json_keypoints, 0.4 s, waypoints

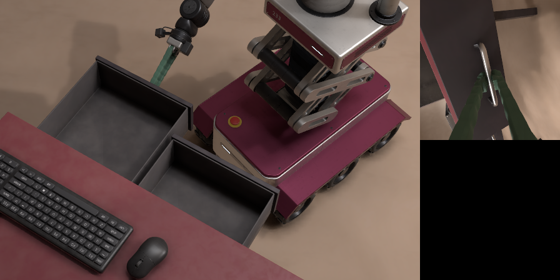R 501 -204 574, 86 28 -42, -40 -13 -91, 5. Camera 1134 773 2198, -34 -38 -86, -77 64 2
{"arm": {"points": [397.2, -237.4, 624.2, 505.7, -202.0, 585.0, 495.7, -205.3, 562.3]}}

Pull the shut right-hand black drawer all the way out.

{"arm": {"points": [386.7, -242.3, 624.5, 493.7, -206.2, 582.7, 485.6, -208.8, 564.6]}}
